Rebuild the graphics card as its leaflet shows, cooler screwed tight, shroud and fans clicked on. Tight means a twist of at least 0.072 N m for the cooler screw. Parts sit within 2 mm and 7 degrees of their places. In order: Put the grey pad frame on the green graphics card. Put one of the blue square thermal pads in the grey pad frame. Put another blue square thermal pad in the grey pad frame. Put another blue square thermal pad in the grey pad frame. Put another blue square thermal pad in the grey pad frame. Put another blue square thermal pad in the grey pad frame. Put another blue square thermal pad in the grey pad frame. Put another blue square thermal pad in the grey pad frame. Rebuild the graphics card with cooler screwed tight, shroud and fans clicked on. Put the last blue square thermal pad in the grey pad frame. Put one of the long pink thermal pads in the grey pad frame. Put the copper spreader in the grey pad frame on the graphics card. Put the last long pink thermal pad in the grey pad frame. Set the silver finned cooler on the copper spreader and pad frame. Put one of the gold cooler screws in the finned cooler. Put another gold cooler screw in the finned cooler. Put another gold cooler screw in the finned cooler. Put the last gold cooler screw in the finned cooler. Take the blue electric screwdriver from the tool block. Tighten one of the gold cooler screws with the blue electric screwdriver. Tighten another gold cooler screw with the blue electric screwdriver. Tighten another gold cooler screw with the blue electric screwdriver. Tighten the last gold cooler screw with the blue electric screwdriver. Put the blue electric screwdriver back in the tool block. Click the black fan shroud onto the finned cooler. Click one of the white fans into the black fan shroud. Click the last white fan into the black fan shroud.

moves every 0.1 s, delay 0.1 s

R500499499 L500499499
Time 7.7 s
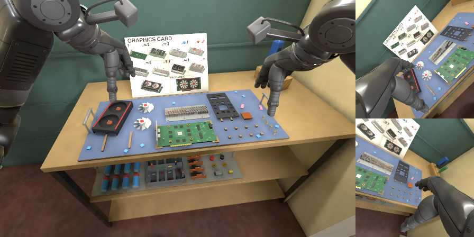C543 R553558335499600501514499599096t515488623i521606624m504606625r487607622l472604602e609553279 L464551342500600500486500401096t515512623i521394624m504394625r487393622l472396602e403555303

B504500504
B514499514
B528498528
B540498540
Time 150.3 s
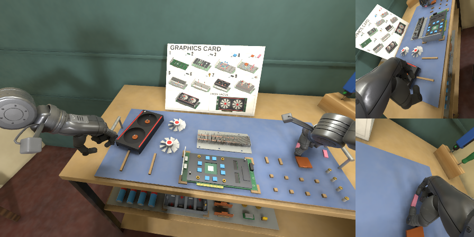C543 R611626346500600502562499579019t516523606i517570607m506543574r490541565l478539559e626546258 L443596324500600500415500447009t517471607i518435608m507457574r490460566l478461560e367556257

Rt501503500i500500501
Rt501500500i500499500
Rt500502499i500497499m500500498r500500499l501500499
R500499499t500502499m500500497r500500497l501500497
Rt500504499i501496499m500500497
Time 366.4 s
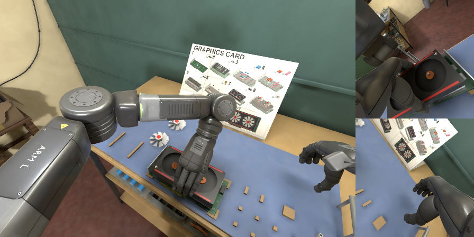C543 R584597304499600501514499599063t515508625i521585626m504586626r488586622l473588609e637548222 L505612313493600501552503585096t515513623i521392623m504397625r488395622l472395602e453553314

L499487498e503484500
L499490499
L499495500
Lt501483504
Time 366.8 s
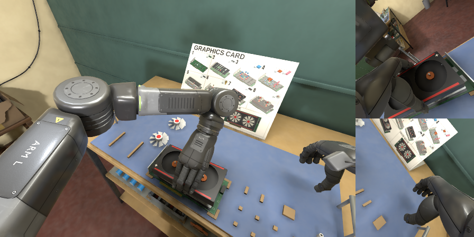C543 R584597304499600501514499599063t515508625i521585626m504586626r488586622l473588609e637548222 L505609313493600501552503585096t515512623i521392623m504396625r488395622l472395602e453549314

hold
hold
L499499499501501502500
L499499501502502504500e510494498
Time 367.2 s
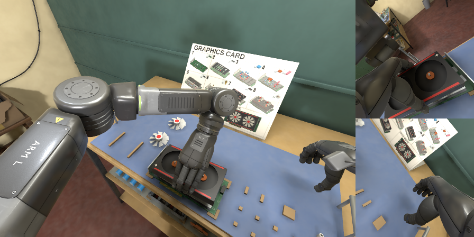C543 R584597304499600501514499599063t515508625i521585626m504586626r488586622l473588609e637548222 L505609313491600501553504585096t515513623i521392623m504396625r488395622l472395602e453549314

L499500501502502505500
L499502500e508492498
L498504499e504494499
L498503500
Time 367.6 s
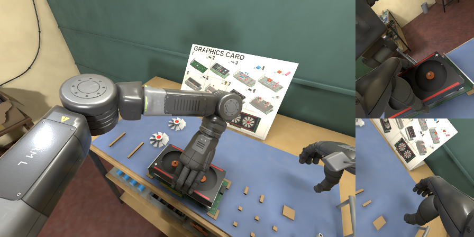C543 R584597304499600501514499599063t515508625i521585626m504586626r488586622l473588609e636548222 L504610314488599503554505584096t515513623i521392623m504396625r488395622l472395602e456546314

L499504499
L499505499
L499505499
L499505500
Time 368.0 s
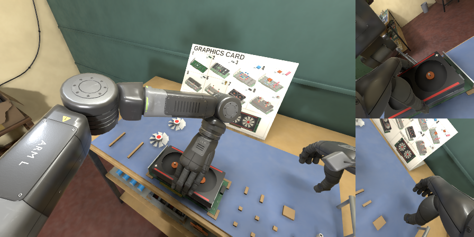C543 R584597304499600501514499599063t515508625i521585626m504586626r488586622l473588609e637548222 L504612314488599503554504584096t515513623i521392623m504396625r488395622l472395602e457547314

L499506500
L499507500
L499498500
hold
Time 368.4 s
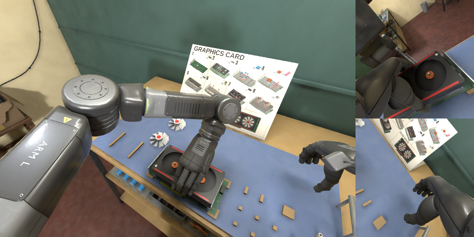C543 R584597305499600501514499599063t515508625i521585626m504586626r488586622l473588609e637548222 L505612314488599503554504584096t516512623i521391623m504396625r488394622l472395602e457548314

hold
hold
hold
hold
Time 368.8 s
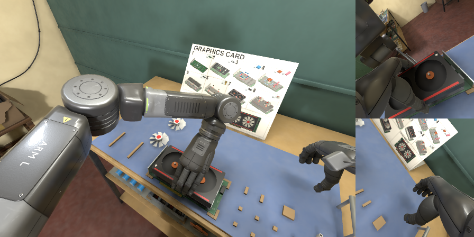C543 R584597304499600501514499599063t515508625i521585626m504586626r488586622l473588609e637548222 L504612314488599503554504584096t516512623i521392623m504396625r488394622l472395602e457548314

L498499499
L498501499
L498502499
L498503499
hold
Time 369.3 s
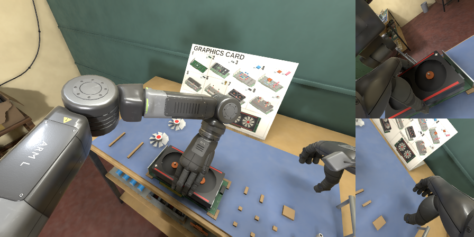C543 R584597304499600501514499599063t515508625i521585626m504586626r488586622l473588609e636548222 L504613314488599503554504584096t515511623i521393624m504397625r488394622l472395602e457548314

hold
Lt499484504
hold
L498500499t500483504
hold
L499500500
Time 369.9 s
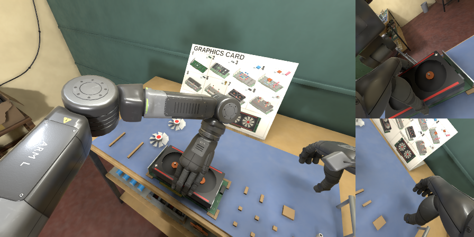C543 R584597304499600501514499599063t515508625i521585626m504586626r488586622l473588609e636548222 L504613314488599503554504584096t514514622i521392623m504396625r488395622l472395602e456548314

L499499500
hold
L499500498
L499501498
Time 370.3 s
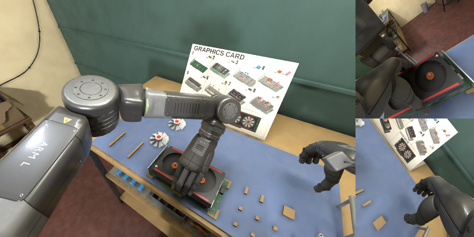C543 R584597304499600501514499599063t515508625i521585626m504586626r488586622l473588609e637548222 L504613314488599503554504584096t515513623i521392623m504396625r488394622l472395602e457548314

L499502499
L498502499
L498503499
hold
L499503499501501500500t502481505
L498504499
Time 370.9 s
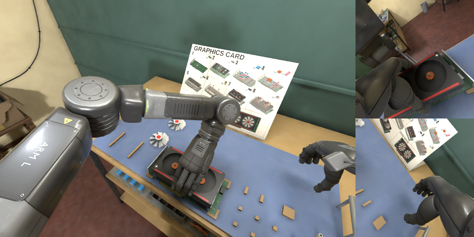C543 R584597304499600501514499599063t515508625i521585626m504586626r488586622l473588609e636548222 L504614314488599503554504584096t515514622i521392623m504396625r488394622l472395602e457549314

L498504499500500499500
L498504500
hold
L498503500500500501500
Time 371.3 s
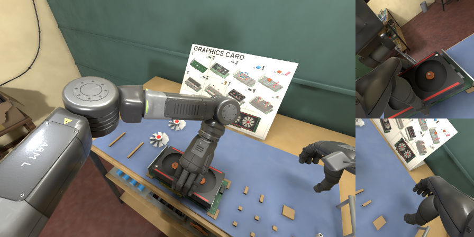C543 R584597305499600501514499599063t515508625i521585626m504586626r488586622l473588609e636548222 L504614314489599503554504584096t516515622i521392623m504396625r488394622l472395602e456549314

L499499500500500500500
hold
hold
hold
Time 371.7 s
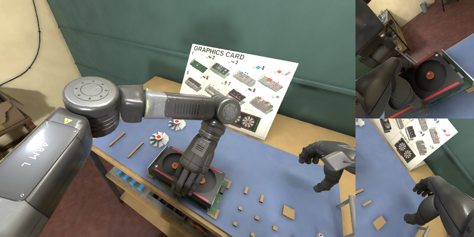C543 R584597304499600501514499599063t515508625i521585626m504586626r488586622l473588609e636548222 L504613314489599503555504584096t516514622i521392623m504396625r488394622l472395602e456549314

hold
L499498499
L499497499t500481504i499507502
hold
L499497499
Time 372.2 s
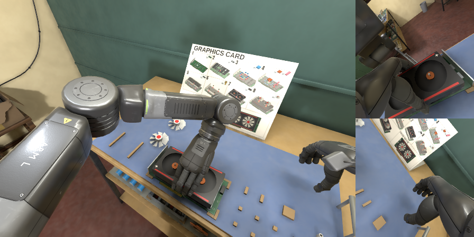C543 R584597304499600501514499599063t515508625i521585626m504586626r488586622l473588609e637548222 L504613314488599503555504584096t516512623i521392623m504396625r488394622l472395602e456549314

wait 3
Lt500492502i500503501m500505500
Lt500501500i500499500m500501500
Lm500499500r500499499l500499499
Lt500501500i500497499m500498500r500498499l500498498
L499499500i500497498m500498500r500497498l500497498
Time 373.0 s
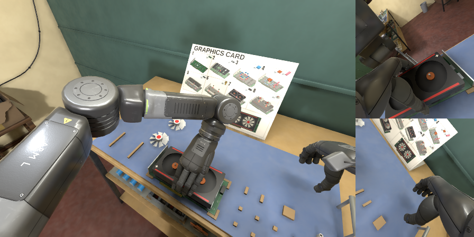C543 R584597304499600501514499599063t515508625i521585626m504586626r488586622l473588609e637548222 L505613314488599503555504584096t515515622i521392623m504395625r488394622l472395602e457548314

Lt500501499i500496498m500497499r500496498l500496498
Lt500507496i500489494m500492496r500491495l500492495
Li500490493m500492496l500494495
Lt500505497m500495497r500495497l500497497
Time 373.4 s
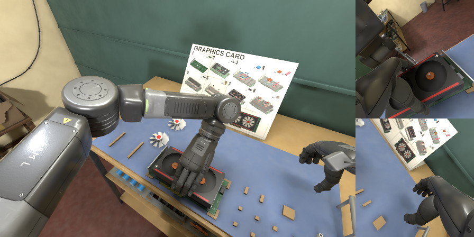C543 R584597304499600501514499599063t515508625i521585626m504586626r488586622l473588609e637548222 L505613314488599503554504584096t516518620i521387621m504389623r488387618l472388597e456549314

Lt500501499i500500498r500499500l500501500
L499496499i500503502r500501501l500502502
L499491499i500504503
L499484499
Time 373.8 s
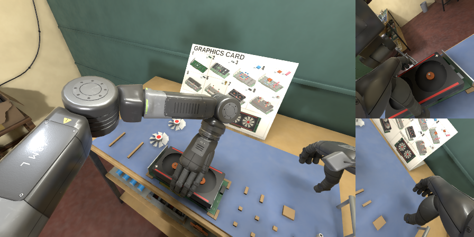C543 R584597304499600501514499599063t515508625i521585626m504586626r488586622l473588609e637548222 L505612314488599503554504584096t516521618i521384618m504386621r488385617l472387596e456548314

L499479499t500499500
L499481498
L499489498
hold
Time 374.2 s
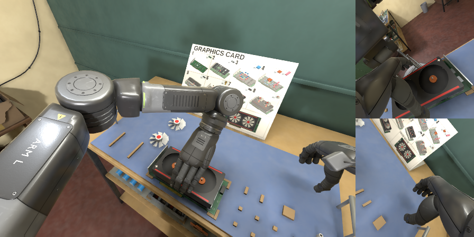C543 R584597304499600501514499599063t515508625i521585626m504586626r488586622l473588609e637548222 L505605314489599503554504584096t515520618i521386620m504386621r488385617l472388597e455545314

hold
hold
L499496500500499500500
L498493502500497500500t500499501i500504502m500503502r500504502l500508506e499493499
L493493509500492499500t500493504i500509505m500508504r500509504l500512508
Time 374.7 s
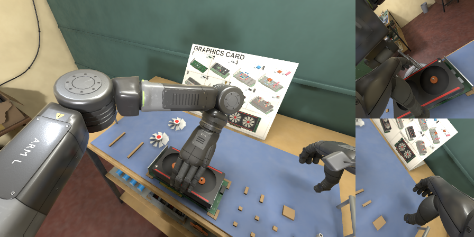C543 R584597304499600501514499599063t515508625i521585626m504586626r488586622l473588609e637548222 L504604314488599502553504585096t515520618i521387620m504386621r488386618l472390598e455544314

L487495517500486498500t500490505i500512505m500512504r500513504l500513508
L480497526500478497500t500489505i500513504m500512503r500511502l501509505
L476498533500473497500t500491503i500511502m500510501r500510501l501508503
L473499539500469497500t500492501i500509500m500511500r500512500l501510503e472504501
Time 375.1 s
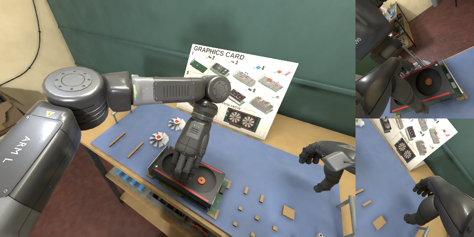C543 R584597304499600501514499599063t515508625i521585626m504586626r488586622l473588609e636548222 L499603322491600500534503594095t515510624i521400625m504399625r488399621l472403606e447545314

L472500541501467497500t500493500i500511500m500512500r500512500l500508502e474503500
L471499542502466497500t500491500i500510500m500512500r500512500l500509501e474504499
L471499541502466496500t500488500i500512500m500512500r500512500l500507501e476505499
L472502540502467497500t500488500i500511500m500512500r500511500l500506500e479508498
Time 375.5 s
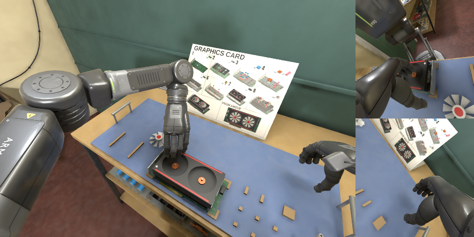C543 R584597304499600501514499599063t515508625i521585626m504586626r488586622l473588609e637548222 L489603338495600498489502599071t515499624i521413626m504413625r488414622l473415609e437546314

L473506539502467497500t500489500i500505500m500505500r500505500l500505500e483508499
L479514532503470498500t500490500i500504500m500505500r500503500
L484520523503475498500t500497500i500503500m500502500
L491523511502485499500i500502500
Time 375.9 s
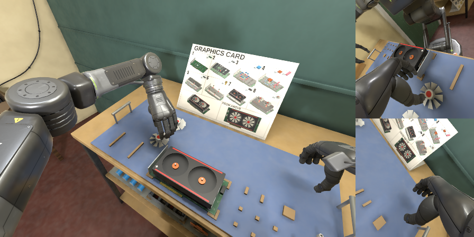C543 R584597304499600501514499599063t515508625i521585626m504586626r488586622l473588609e637548221 L481607352499600499448500586048t515486625i521422626m504422625r488422622l473421609e430550313

L495520504t500501500r500501500
L499512500t500495500i500502500m500501500
Lt500498500i501500500m500501500
Lt500497500i500501500
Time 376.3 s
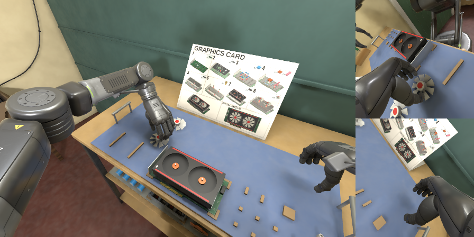C543 R584597304499600501514499599063t515508625i521585626m504586626r488586622l473588609e637548221 L479614355500600500441500580045t515484625i521424626m504424625r488423622l473421609e429554313

Li500499500m500499500
Lm500499500
L499502499500499500500
L498509499
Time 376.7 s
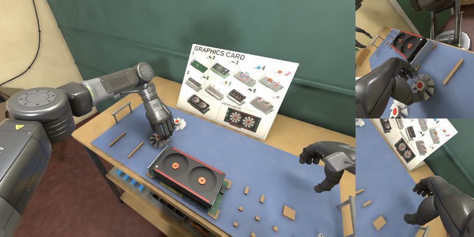C543 R584597304499600501514499599063t515508625i521585626m504586626r488586622l473588609e637548222 L479615355500600500440500580044t515483625i521424626m504423625r488423622l473421609e429554313

L498512498500499500500
L499510499
L499506499
L500504499
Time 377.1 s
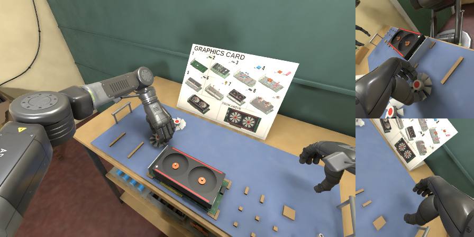C543 R584597304499600501514499599063t515508625i521585626m504586626r488586622l473588609e637548221 L479619354500600500440500580044t515483625i521424626m504423625r488423622l473421609e429556313

L499502499
hold
hold
L499499499t500497500i500504500m500503500r500503500l499503500
Lt500495500i500506500m500505500r500505500l499506500
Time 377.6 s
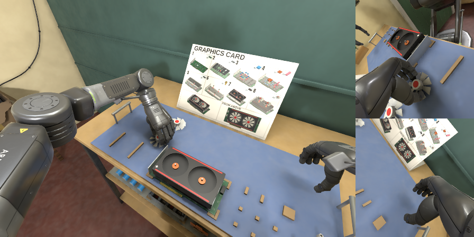C543 R584597304499600501514499599063t515508625i521585626m504586626r488586622l473588609e637548221 L479619355500600500440500580043t515482625i521424626m504424625r488424622l473422609e429557313

Li500506500m500505500r500505500
Lt500495500i500506500m500505500r500505500l500506500
Lt500495500i500506500m500505500r500505500l500506500
Lt500495500i500506500m500505500r500505500l500505500
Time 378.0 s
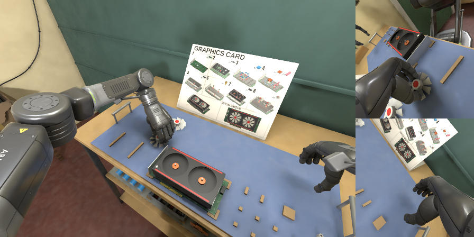C543 R584597304499600501514499599063t515508625i521585626m504586626r488586622l473588609e637548221 L479619355500600501440499580031t515478625i521432626m504431625r488430622l472430609e429557313

Lt500494500i500506500m500505500r500505500l500505500
Lt500494500i500506500m500505500r500505500l500505500
Lt501493500i500501500m500505500r500505500l500505500
Lt501497499m500505499r500505500l500505500
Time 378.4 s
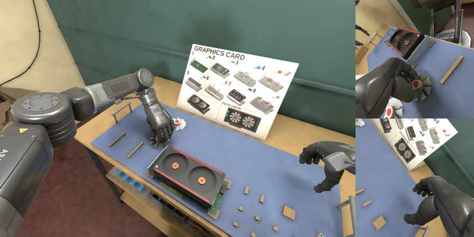C543 R584597304499600501514499599063t515508625i521585626m504586626r488586622l473588609e637548222 L479619355500600501440499580023t514475625i521437626m504436626r488437622l472436609e429556313

Lt501492498i500505498m500501499r500507500l500505500
Lt502487497i500509498m500502499
Lt501487497m500502499
L499498499
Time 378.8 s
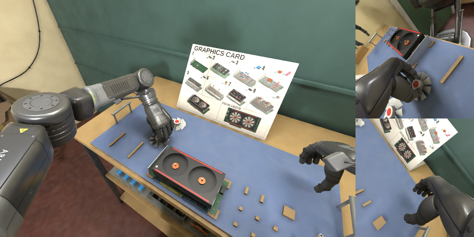C543 R584597304499600501514499599063t515508625i521585626m504586626r488586622l473588609e637548222 L479619355500600501440499580021t514473625i521437626m504436625r488443622l472441609e429557313

L499496499t502486496i499509497m500504498l500501500
L499492499
L499489499t501489497i499508497
L500487499m501503499e499491499
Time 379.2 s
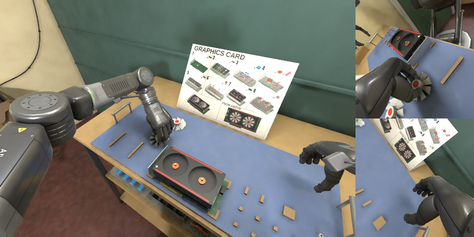C543 R584597304499600501514499599063t515508625i521585626m504586626r488586622l473588609e637548221 L479617354500600500440500580021t515473624i521437626m503436625r488443622l472442609e429555313

L500488499i500508498e500491500
L500491500
L499496499
hold
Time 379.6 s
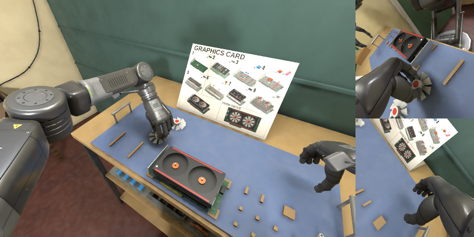C543 R584597304499600501514499599063t515508625i521585626m504586626r488586622l473588609e637548221 L479613354500600500440500580021t515473624i521437626m504436625r488443622l472442609e429553313

hold
hold
L499493499
L500485497500499500500
L503475491500496500500
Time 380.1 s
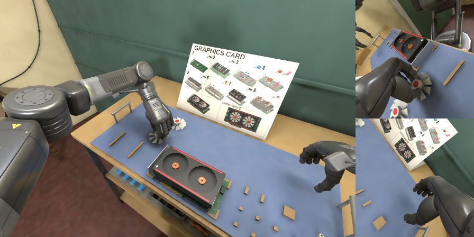C543 R584597304499600501514499599063t515508625i521585626m504586626r488586622l473588609e637548221 L479611354500600500440500580021t515473624i522437626m504436625r488443622l472442609e428552313

L508471481500492500500
L515475465500488499500e467483490
L522483451500486499500e464483487
L525492443500485499500t501487497i499509497m500504499e468487487
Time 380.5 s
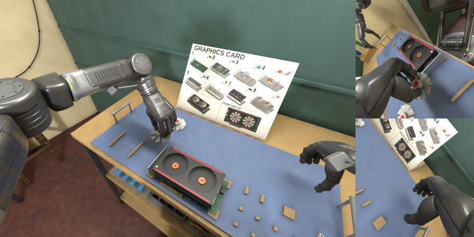C543 R584597304499600501514499599063t515508625i521585626m504586626r488586622l473588609e637548221 L485602342500600501429499570021t514473624i522437626m504436625r488443622l472442609e416545309

L527497442500485499500t501486497i499510497e474490488
L523500448499486499500t501484496m500505498e482492491
L518501458499489499500
L511505473499493500500t502485496
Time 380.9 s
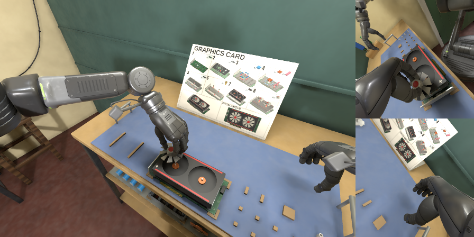C543 R584597304499600501514499599063t515508625i521585626m504586626r488586622l473588609e637548222 L495602323500600501417500556020t514472624i521438626m504436625r488443622l472442609e408541305

L504509487500496500500i499510497
L501508495t502489498i499508498m500504499
L499503499500500499500
hold
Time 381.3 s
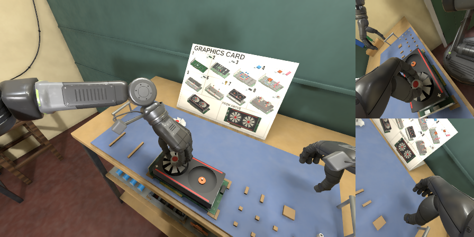C543 R584597304499600501514499599063t515508625i521585626m504586626r488586622l473588609e637548222 L496605319500600500415500553021t515473625i521438626m504436625r488443622l472442609e408542305

Lt501489497
hold
L499499499
L499500498
